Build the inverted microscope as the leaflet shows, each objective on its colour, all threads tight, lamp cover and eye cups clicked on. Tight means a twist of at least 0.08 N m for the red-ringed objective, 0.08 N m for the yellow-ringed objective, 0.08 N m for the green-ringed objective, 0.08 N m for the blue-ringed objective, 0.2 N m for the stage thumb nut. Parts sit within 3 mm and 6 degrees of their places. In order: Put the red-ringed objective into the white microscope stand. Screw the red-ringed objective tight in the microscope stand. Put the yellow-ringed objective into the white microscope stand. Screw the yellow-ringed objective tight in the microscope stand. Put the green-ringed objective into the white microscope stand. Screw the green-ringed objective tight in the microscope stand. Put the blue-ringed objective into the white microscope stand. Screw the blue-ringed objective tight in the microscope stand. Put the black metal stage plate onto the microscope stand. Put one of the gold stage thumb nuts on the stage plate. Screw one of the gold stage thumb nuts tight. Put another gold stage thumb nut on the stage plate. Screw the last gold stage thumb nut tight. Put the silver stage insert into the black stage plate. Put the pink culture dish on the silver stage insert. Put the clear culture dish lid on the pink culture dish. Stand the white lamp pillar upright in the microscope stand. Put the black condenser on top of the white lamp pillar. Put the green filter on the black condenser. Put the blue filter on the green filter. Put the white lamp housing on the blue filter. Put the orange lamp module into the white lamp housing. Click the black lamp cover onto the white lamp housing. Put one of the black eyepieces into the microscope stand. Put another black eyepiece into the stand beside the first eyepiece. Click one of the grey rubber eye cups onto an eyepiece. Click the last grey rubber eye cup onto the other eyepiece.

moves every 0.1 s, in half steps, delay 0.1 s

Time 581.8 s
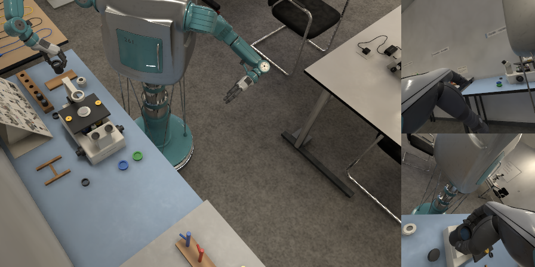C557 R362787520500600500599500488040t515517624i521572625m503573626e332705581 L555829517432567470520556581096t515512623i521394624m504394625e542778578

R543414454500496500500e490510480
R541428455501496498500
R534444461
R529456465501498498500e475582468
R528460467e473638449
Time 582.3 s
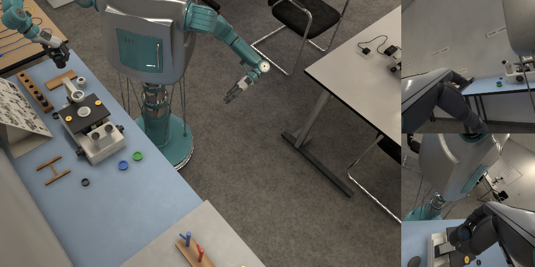C557 R372768509500600500600500492040t515517624i521572625m503573626e328715574 L555830517432567470520556581096t515512623i521394624m504394625e542778578

R529466459e486672417
R535474447498498499500
R544482439
R549506432500496500500
R549536430
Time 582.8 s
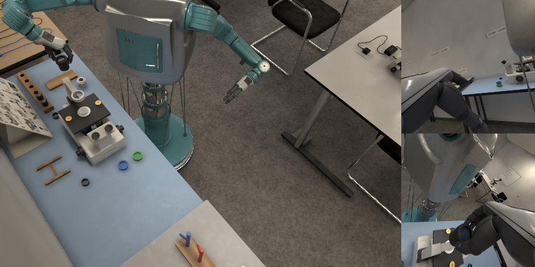C557 R382761496500600500600500493040t515517624i521572625m503573626e329748547 L555829517432567470520556581096t515512623i521394624m504394625e542778578

R542564440500498500500
R531576452
R520570467
R511556480
R505532491
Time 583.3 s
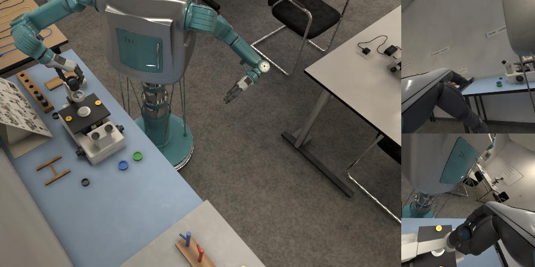C557 R390777483500600501600500495040t515517624i521572625m503573626e336758537 L555829517432567470520556581096t515512623i521394624m504394625e542778578

R501512496
hold
hold
hold
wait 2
R501500503499498502500
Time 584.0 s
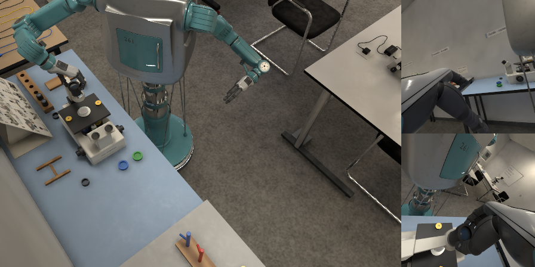C557 R391780482500600500600500495040t515517624i521572625m503573626e336759538 L555829517432567470520556581096t515512623i521394624m504394625e542778578

R503504503497498503500
R504508501495500502500
R504508501
R503508499497500501500
hold
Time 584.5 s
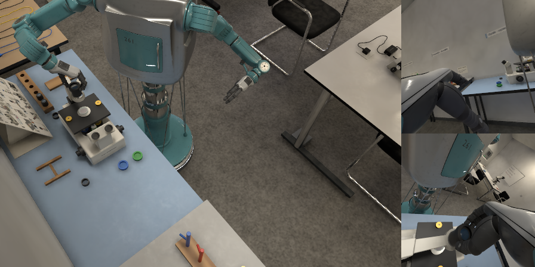C557 R391782482498600497600501495040t515517624i521572625m503573626e336759539 L555829517432567470520556581096t515512623i521394624m504394625e542778578

R501506498
R500506500
R500508500
R500508500
R500510500
